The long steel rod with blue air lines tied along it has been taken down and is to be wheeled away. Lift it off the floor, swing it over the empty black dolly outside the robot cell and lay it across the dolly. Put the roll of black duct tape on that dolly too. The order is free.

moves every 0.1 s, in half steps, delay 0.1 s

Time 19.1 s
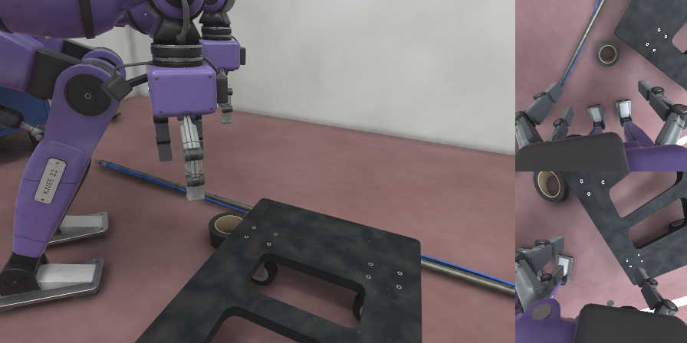C526 R473552355500600500533500406128e396476323 L477549428500600500533500406128e394490446

hold
Le507502526
Le518504567
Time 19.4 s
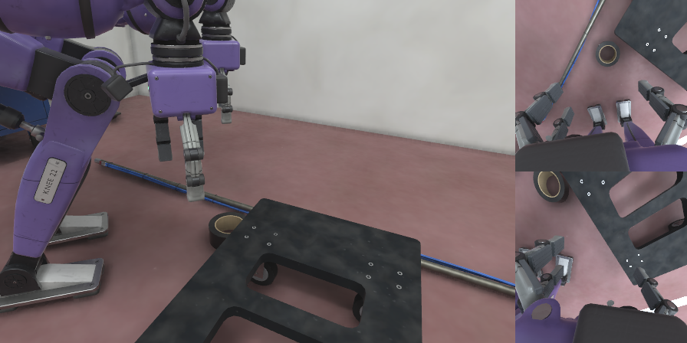C526 R473552355500600500533500406128e396476323 L477549428500600500533500406128e395490448

Le529500593
Le536494597
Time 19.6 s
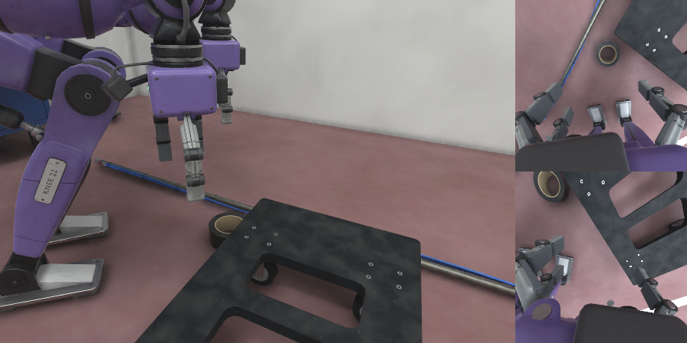C526 R473552355500600500533500406128e396476323 L477549428500600500533500406128e396490452

Le544488594
L500500500e549482590
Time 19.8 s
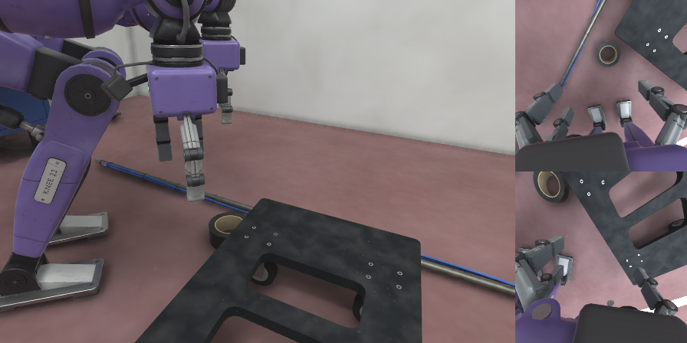C526 R473552355500600500533500406128e396476323 L477549428500600500533500406128e400490463

Le553476586
Le559470582
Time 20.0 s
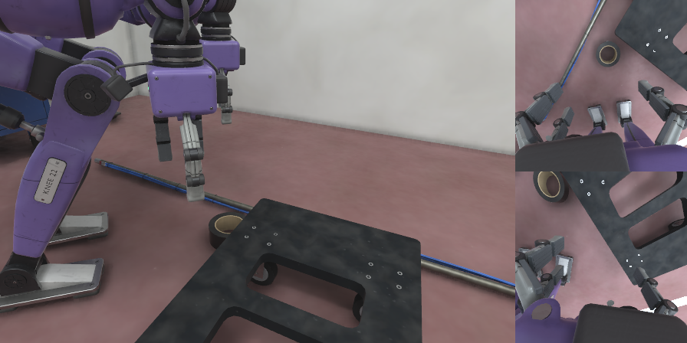C526 R473552355500600500533500406128e396476323 L477549428500600501533501406128e405488472

Le563464578
Le567458570
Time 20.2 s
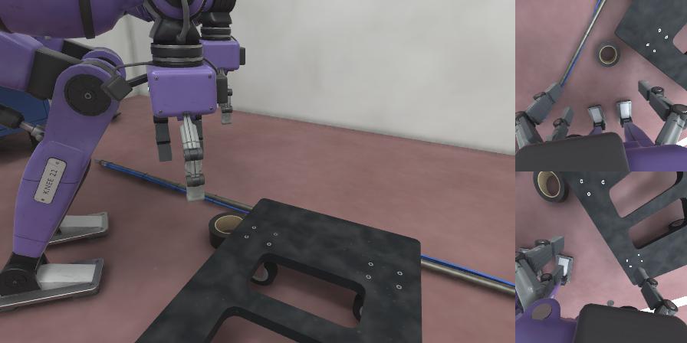C526 R473552355500600500533500406128e396476323 L477549428500600501533500406128e415483485

Le570454563
Le570452555
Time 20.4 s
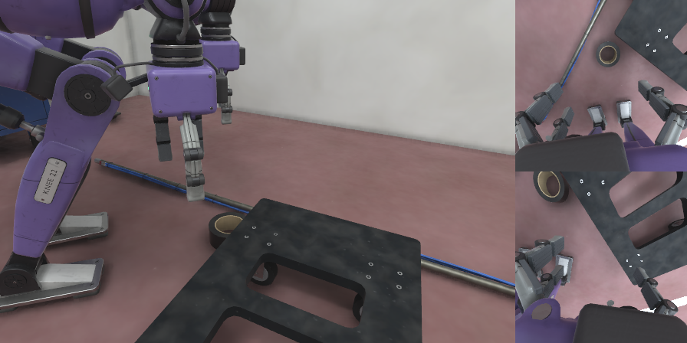C526 R473552355500600500533500406128e396476323 L477549428500600501533500406128e419480488

Le547464534
hold
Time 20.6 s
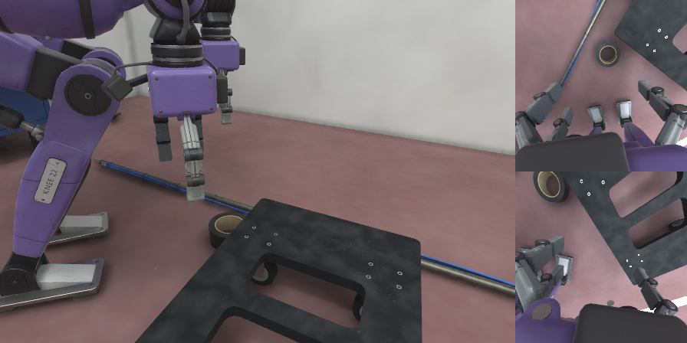C526 R473552355500600500533500406128e396476323 L477549428500600500533500406128e426475494

hold
hold
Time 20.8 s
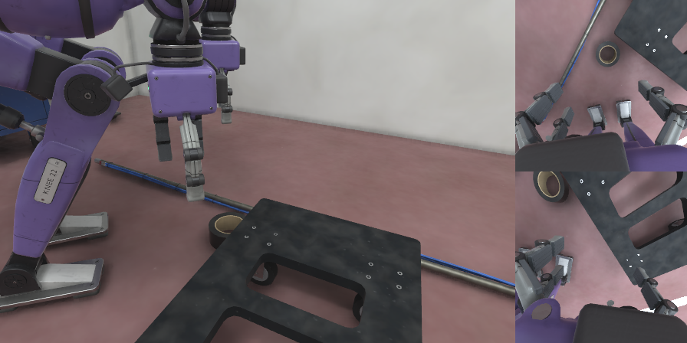C526 R473552355500600500533500406128e396476323 L477549428500600500533500406128e428473496

hold
R500498500e500506498 L500498500e504506506
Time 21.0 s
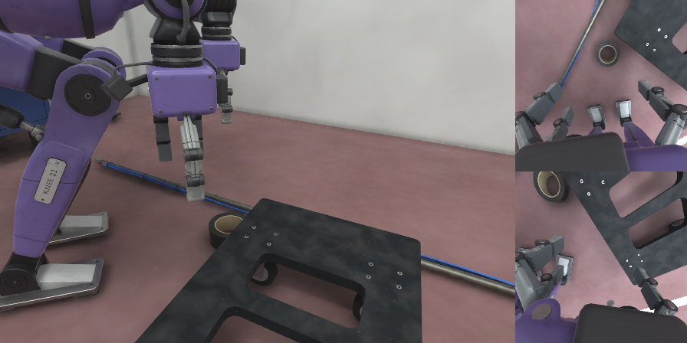C526 R473552355500600500533500406128e396476323 L477549428500600500533500406128e428473496

Re500512496 Le506512508
Re498516496 Le506520508
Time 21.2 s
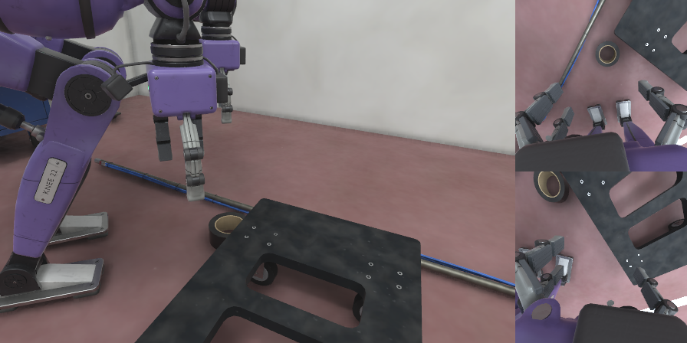C526 R473552355500600500533500406128e396477323 L477549428500600500533500406128e429474496

R502498500e500520496 Le506524510
Re500526494 L502498500e508530510
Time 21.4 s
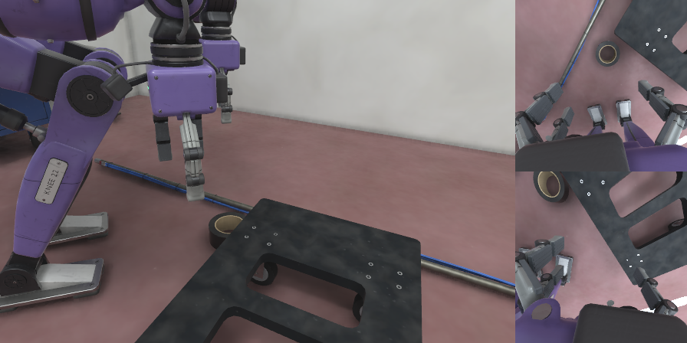C526 R473552355500600500533500406128e396480322 L477549428500600499533500406128e430477498

Re500530494 Le512536512
Re500532492 Le512540512
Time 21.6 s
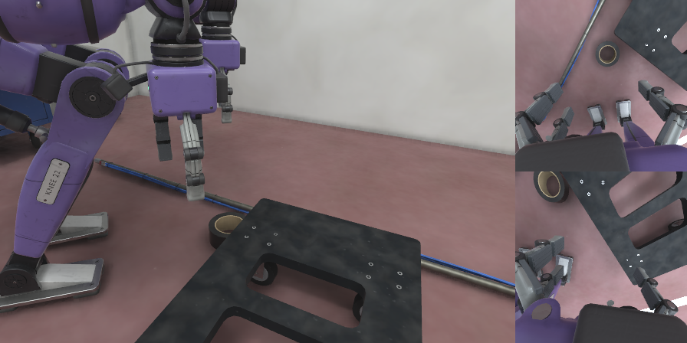C526 R473551355500600500533500406128e396481322 L477548428500600499533499406128e430479498

Re502534492 Le514542509
Re502534494 Le514542509
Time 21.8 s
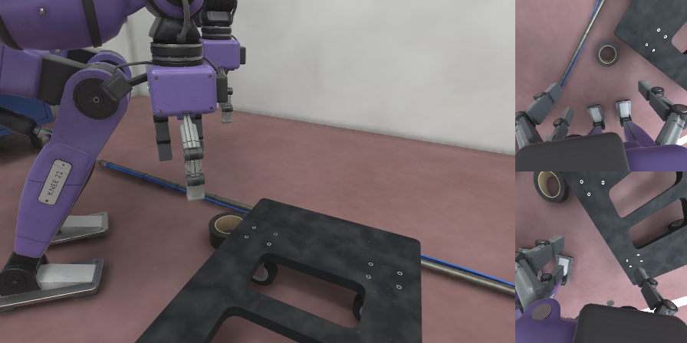C526 R473551355500600500533500406128e395485321 L477548428500600499533500406128e432484499

Re502534494 Le516542507
Re504534494 Le516542505
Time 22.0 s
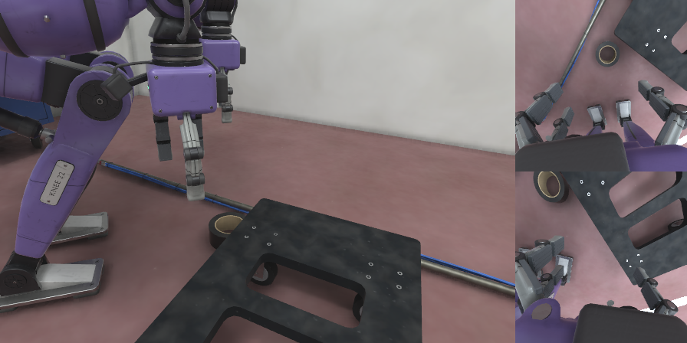C526 R473551355500600500533500406128e396488320 L477548428500600499533500406128e433488500

Re504534494 Le516542505
Re504534496 L500502500e518540505
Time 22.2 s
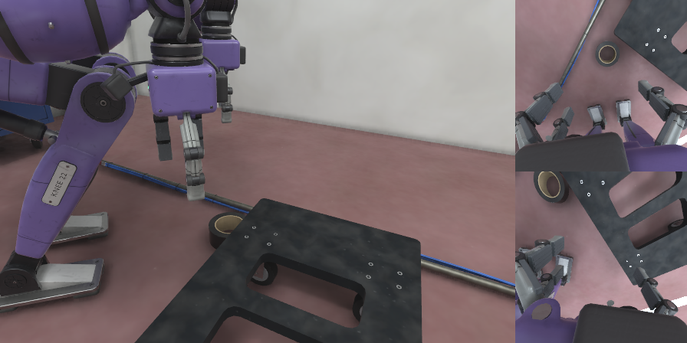C526 R473551355500600500533500406128e396492320 L477548428500600499533499406128e435493501

R500502500e504530496 Le516534503
Re506524496 Le512528502
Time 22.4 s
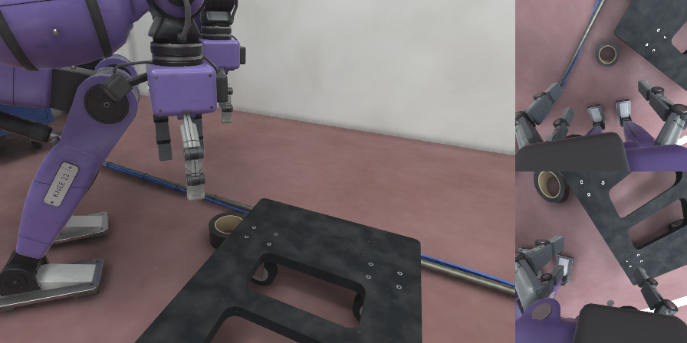C526 R473551355500600500533500406128e396496319 L477549428500600499533499406128e437497502

Re504520496 Le510522500
Re504516498 L500502500e508518500
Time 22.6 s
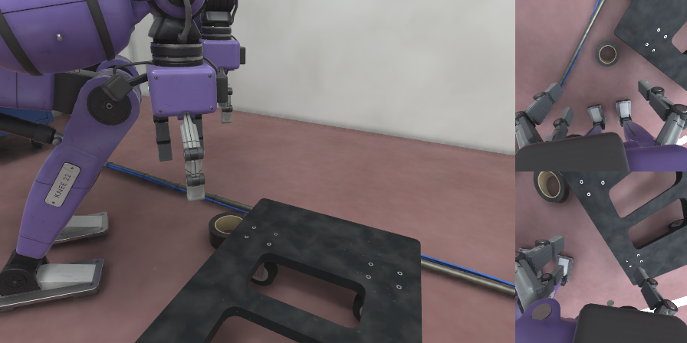C526 R473551355500600500533500406128e397498319 L477549428500600499533500406128e438500502

R500502500 Le506512500
hold
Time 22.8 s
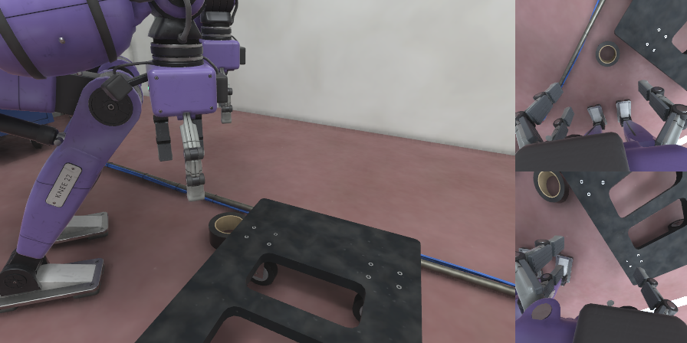C526 R473552355500600500533500406128e397501318 L477549428500600500533500406128e439503502

hold
hold
Le514488509
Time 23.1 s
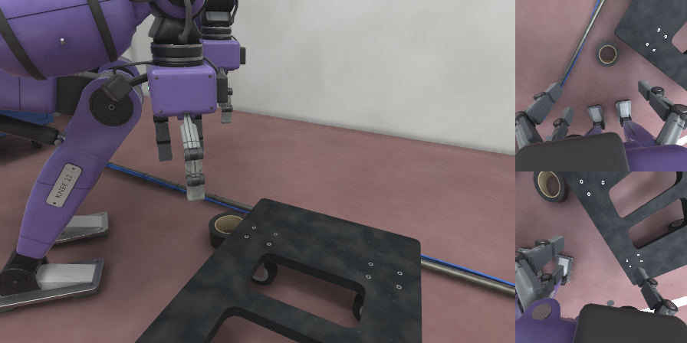C526 R473552355500600500533500406128e397501318 L477549428500600500533500406128e439503502

Le535470523
Le547456528
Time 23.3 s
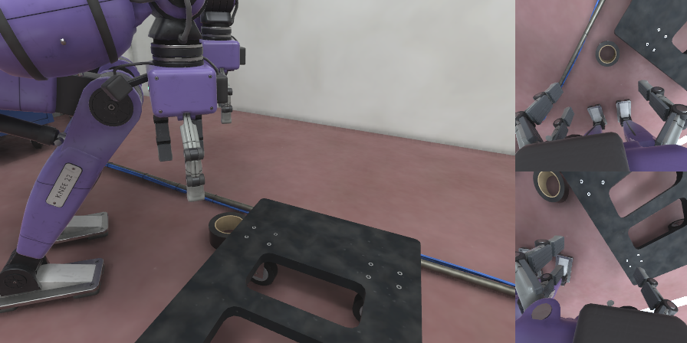C526 R473552355500600500533500406128e397501318 L477549428500600500533500406128e443500504

Le551450526
Le551448524
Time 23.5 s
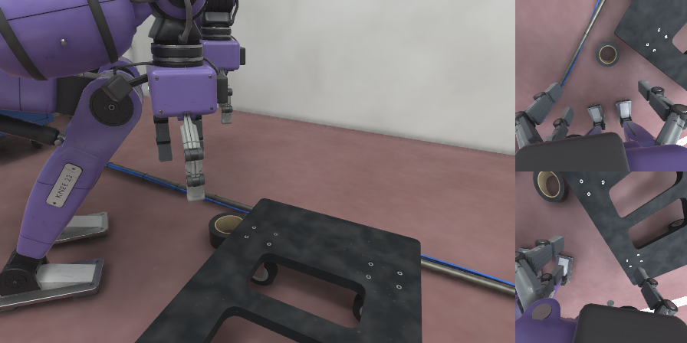C526 R473552355500600500533500406128e397501318 L477549428500600500533500406128e448495507

Le551448520
Le534462513
